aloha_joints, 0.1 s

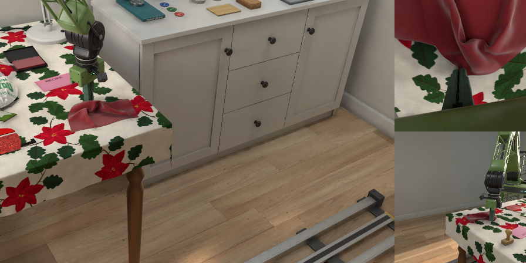R joints -5 52 93 1 35 96, 932 80 760, 1 1 -100, -100 3 -1, 2. Torso joints 580. Camera -146 -849 1645, 74 36 -57, 49 -87 8
[-0.090, 0.901, 1.627, 0.012, 0.603, 1.680, 0.02, 0.580]

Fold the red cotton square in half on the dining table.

[-0.076, 0.851, 1.690, 0.075, 0.532, 1.508, 0.00, 0.580]
